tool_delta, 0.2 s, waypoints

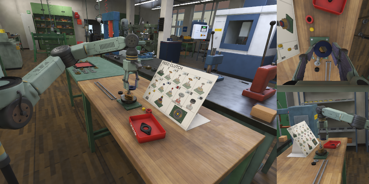R -29 290 769, 0 100 -1, -84 0 -54, 55. Base. Camera 1304, 1 39 92, 100 -4 0

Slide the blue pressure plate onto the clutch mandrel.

R461487477500499500492 B500500500
